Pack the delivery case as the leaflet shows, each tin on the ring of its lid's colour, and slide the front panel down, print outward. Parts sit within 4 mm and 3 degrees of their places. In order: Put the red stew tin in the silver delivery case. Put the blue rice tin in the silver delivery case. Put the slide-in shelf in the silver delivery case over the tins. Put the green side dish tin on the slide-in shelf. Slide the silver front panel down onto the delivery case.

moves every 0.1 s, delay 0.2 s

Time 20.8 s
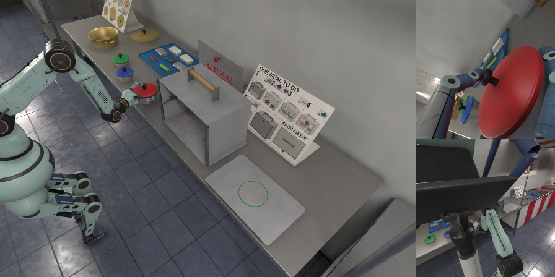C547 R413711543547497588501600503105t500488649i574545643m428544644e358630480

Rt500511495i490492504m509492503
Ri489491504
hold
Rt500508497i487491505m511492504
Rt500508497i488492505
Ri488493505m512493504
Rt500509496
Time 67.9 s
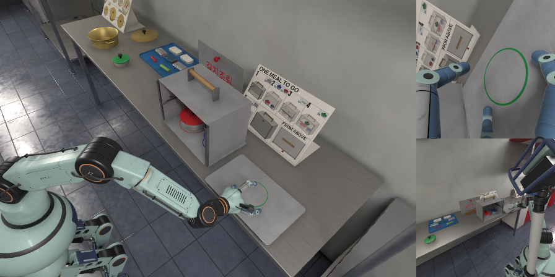C547 R541713381571539558469592475116t500465647i567545645m432545646e425641362

R496498501492500510500i497492502m500490501
R497499501493500508500t500501499i499500500m500499500
Rm500503500
hold
Ri501501500m500502500
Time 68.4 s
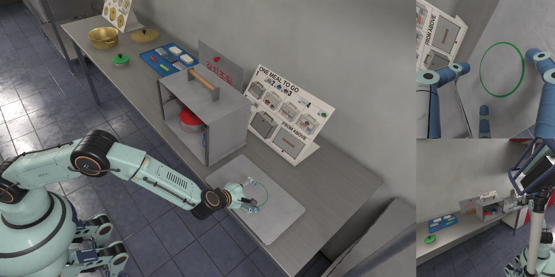C547 R539713381565555552457583465107t500466646i564536647m432537646e423637364

Rt500499500 B505500500
Rt500499501 B516500500
B530500500
B544500501
B553500501
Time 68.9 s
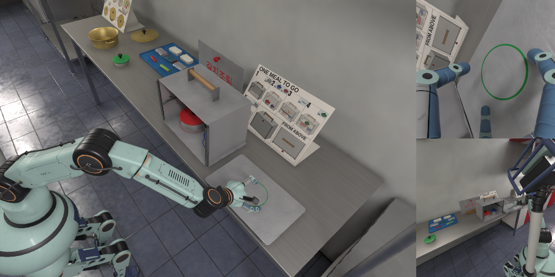C547 R544712384565555552457584465110t500465646i565537647m432539646e429637368

B559500501
B560500500
B558500500
B552500500
B542500501
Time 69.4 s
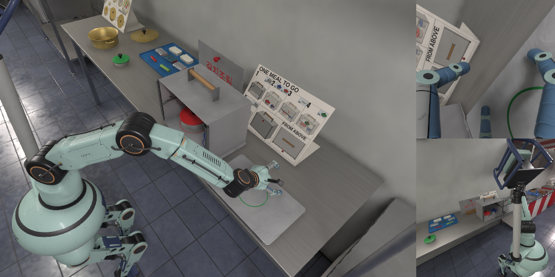C547 R569713403565555552457583465110t500465647i565537647m432539646e453637386

B529500501
B514500500
hold
hold
hold
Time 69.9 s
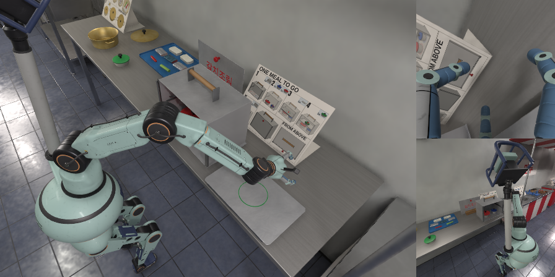C547 R580713412565555552457583465110t500465647i565537647m432539646e465637394

hold
hold
hold
hold
R500500500499500501500
R500500500498500502500
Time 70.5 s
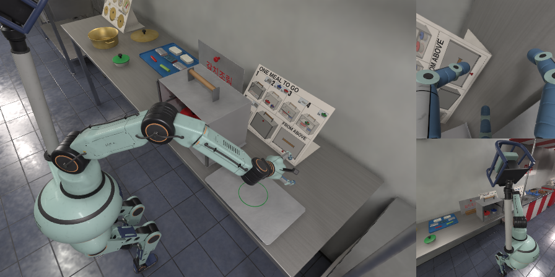C547 R580713411565555553457583465110t500465647i565537647m432539646e464637394

R500501501497500503500
R500501502497500504500
R501502502496500506500
R501502502495500507500
R500503502494500507500
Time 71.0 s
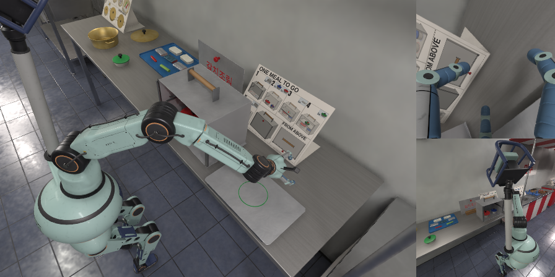C547 R580714412562561550453579461110t500465647i565537647m432539646e465638395

R500503502494500507500
R500504501495500507500
R500505500495500507500
R499508499496500505500
R497510499497501503500
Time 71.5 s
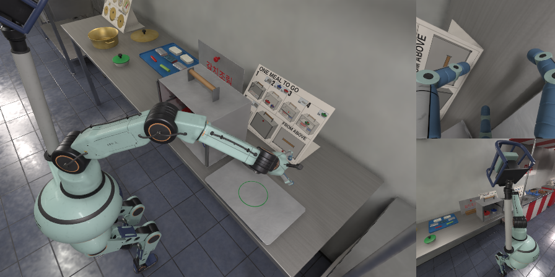C547 R580716412553573543443568454110t500465647i565537647m432539646e466641397

R496509498
R495507497
R496505497
R497503498
hold
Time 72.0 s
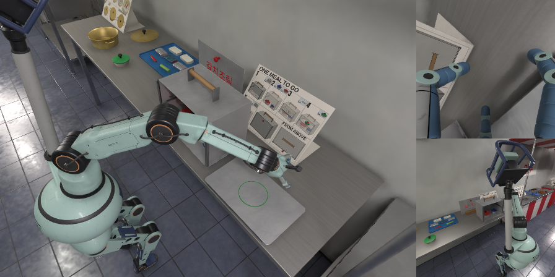C547 R578720411550577540440564452110t500465647i565537647m432539646e466641397

R500501499
hold
hold
R499500500
R497500499500499500500
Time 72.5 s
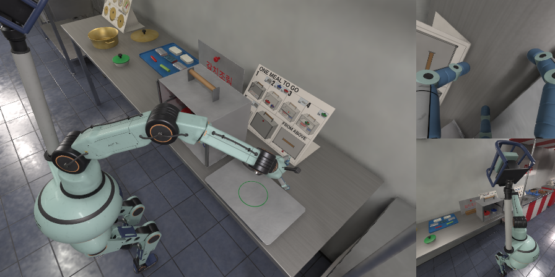C547 R577721411550577540440564452110t500465647i565537647m432539646e466641397

R496500498
R495501497
R495500497
R495500497
R495500496m500502500
